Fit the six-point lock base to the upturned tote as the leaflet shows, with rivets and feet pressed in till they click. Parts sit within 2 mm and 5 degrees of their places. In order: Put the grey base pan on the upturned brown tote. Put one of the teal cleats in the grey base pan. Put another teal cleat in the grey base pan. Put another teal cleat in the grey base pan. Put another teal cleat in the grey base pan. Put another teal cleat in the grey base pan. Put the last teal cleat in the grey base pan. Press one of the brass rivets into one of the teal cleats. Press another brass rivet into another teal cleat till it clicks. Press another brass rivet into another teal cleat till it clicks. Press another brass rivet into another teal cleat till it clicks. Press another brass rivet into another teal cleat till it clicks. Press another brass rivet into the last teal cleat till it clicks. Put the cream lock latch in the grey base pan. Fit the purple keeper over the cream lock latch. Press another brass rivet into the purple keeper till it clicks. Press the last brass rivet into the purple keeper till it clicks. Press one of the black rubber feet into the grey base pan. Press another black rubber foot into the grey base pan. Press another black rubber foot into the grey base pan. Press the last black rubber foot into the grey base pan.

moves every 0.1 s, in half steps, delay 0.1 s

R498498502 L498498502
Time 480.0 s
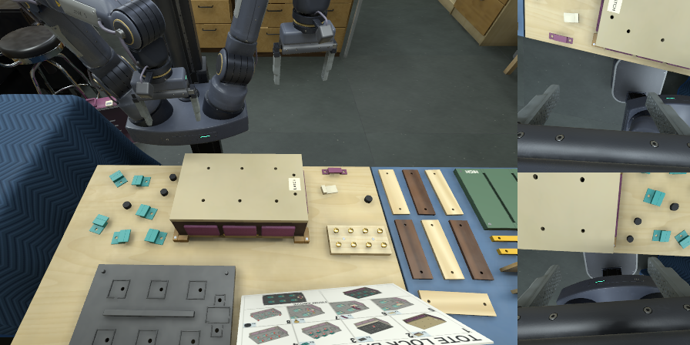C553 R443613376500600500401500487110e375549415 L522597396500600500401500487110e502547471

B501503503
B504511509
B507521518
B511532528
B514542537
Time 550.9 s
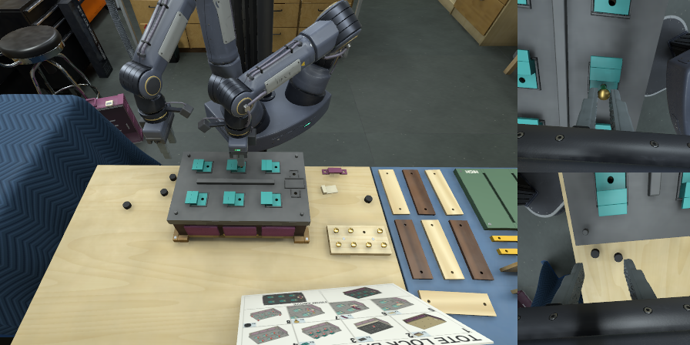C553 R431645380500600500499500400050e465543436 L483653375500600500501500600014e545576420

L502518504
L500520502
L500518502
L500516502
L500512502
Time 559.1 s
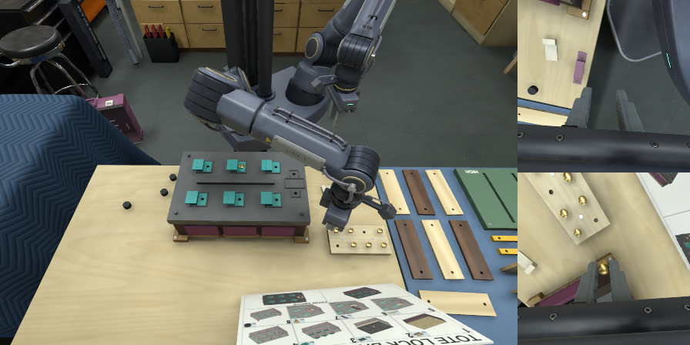C553 R539651326500600499456499410014e468575362 L556644408500600500484500599030e592552469

R401468528502484500500
R395486529502484500500
R391490529500484500500
R393494531500484502500
R389496531500482502500e443466575
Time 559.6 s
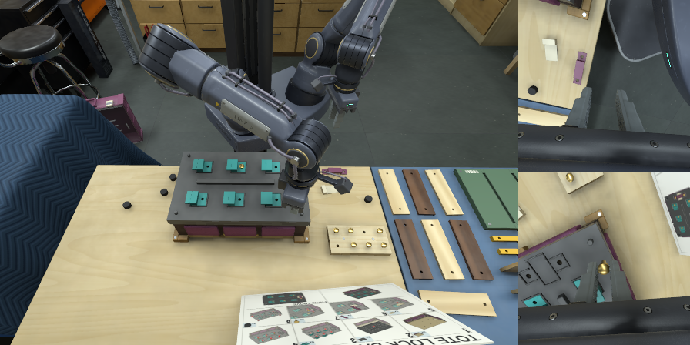C553 R513644332501600499469500405014e449564378 L556644408500600500484500599030e592552469

R393498529502484500500e455466576
R389498529500484500500e470462585
R391498531500484500500
R393498531500482502500
R393500531500482502500
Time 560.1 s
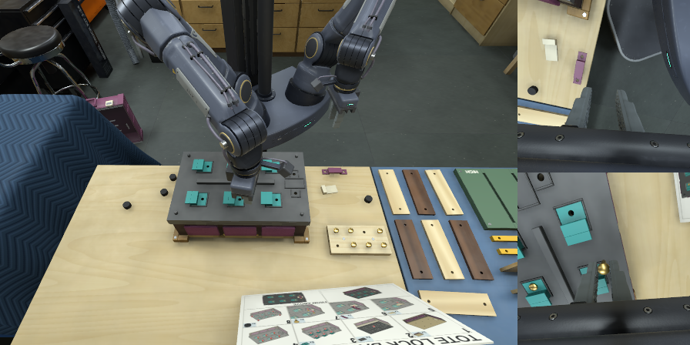C553 R487644339501600500482500402014e442556396 L556644408500600500484500599030e592553469

R393504531500484500500
R397516529500484500500
R411526524500486500500
R439530519500490502500
R468528511500494502500
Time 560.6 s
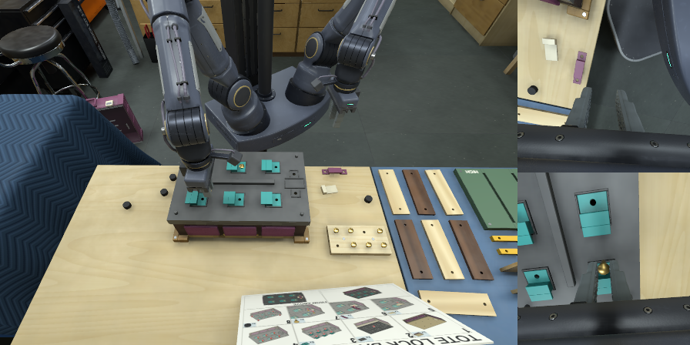C553 R459648345501600500497500400014e448548411 L556644408500600500484500599030e592553469

R488518507
hold
hold
hold
R502500502
R500502500
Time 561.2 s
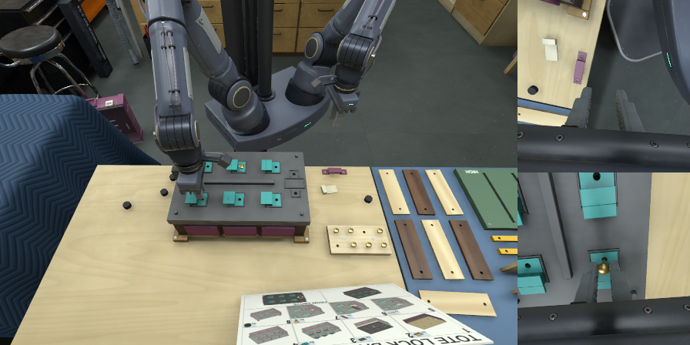C553 R456652346500600500499500400014e447549410 L556644408500600500484500599030e592553469

R500506500
R500510502
R500516504
R500518502
R500518502
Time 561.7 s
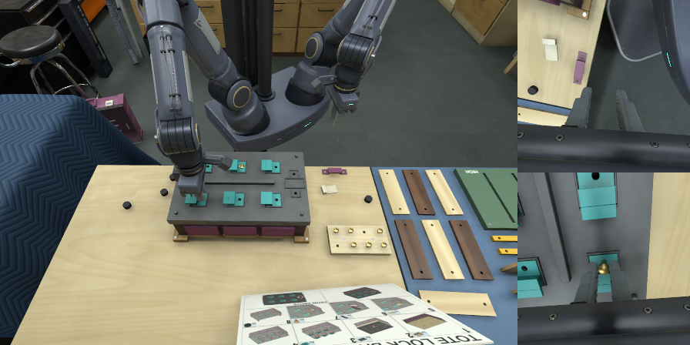C553 R456655346500600500499500400014e445550408 L556644408500600500484500599030e592553469

R500518504
R500516504
R500510502
R500506502
hold
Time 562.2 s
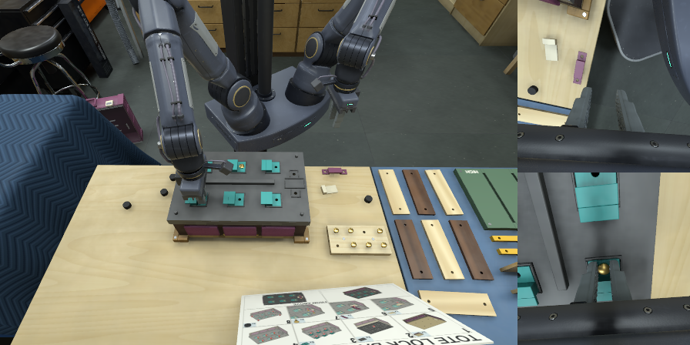C553 R456658346500600500499500400014e443551406 L556644408500600500484500599030e592552469

hold
R500500500
R500496500
R500494500
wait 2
R500496500500500500515
R500498500500500500510
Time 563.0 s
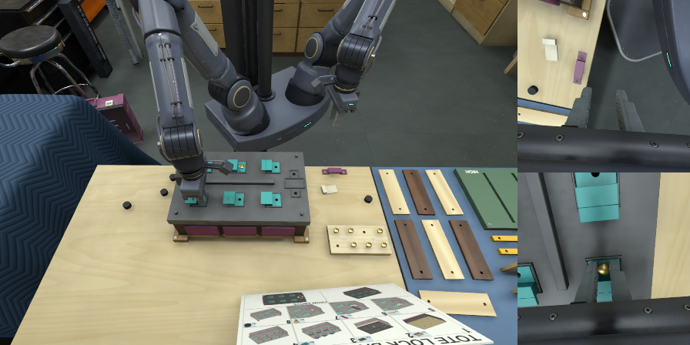C553 R456658346500600501499501400014e443551406 L556644408500600500484500599030e592553469

hold
hold
hold
R500496504
R500482504
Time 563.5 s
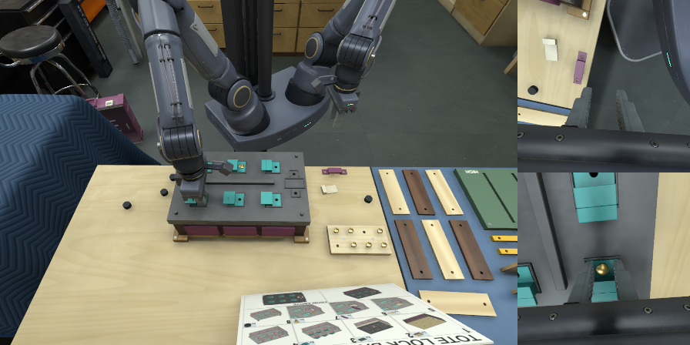C553 R456658346500600501499501400024e443551406 L556644408500600500484500599030e592553469

R506466502
R534458494
R566460489498500500508
R593474482
R607488479
